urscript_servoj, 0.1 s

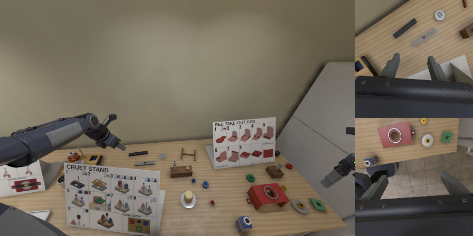R joints 37 -4 -9 83 -14 86 -48, 253 -535 339, 0 0 -100, 0 -100 0, 110. L joints 20 14 12 97 -10 49 -40, 502 293 242, 33 -19 -92, -54 -84 -2, 58. Torso joints 594. Base. Camera 59 -1 743, 80 -1 -60, -1 -100 0
servoj([0.6532, -0.0637, -0.1651, 1.4531, -0.2487, 1.4937, -0.8320]) # right
rq_move(0) # right
servoj([0.3433, 0.2447, 0.2061, 1.6912, -0.1769, 0.8612, -0.6908]) # left
rq_move(121) # left
set_torso([0.594])
set_base([0.000, 0.000, 0.0000])

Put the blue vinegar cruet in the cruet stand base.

servoj([0.2491, 0.2361, 0.2394, 1.7604, -0.2163, 0.8477, -0.6097]) # left
rq_move(128) # left
set_base([0.000, 0.000, 0.0001])
